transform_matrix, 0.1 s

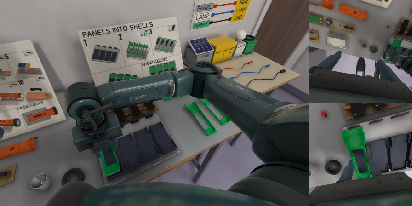R 359 -1 54, 0 0 -100, 0 -100 0, 41. L 367 216 244, 0 0 -100, 0 -100 0, 110. Base. Head -26 46. Camera 102 -36 477, 63 -31 -72, -44 -90 0
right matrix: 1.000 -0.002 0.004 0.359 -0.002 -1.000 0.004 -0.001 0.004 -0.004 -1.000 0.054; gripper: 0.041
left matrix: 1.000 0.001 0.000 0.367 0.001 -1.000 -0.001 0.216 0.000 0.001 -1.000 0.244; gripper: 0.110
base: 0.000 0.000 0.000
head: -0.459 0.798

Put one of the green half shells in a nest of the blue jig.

right matrix: 1.000 -0.002 0.004 0.359 -0.002 -1.000 0.004 -0.003 0.004 -0.004 -1.000 0.054; gripper: 0.032
head: -0.460 0.798
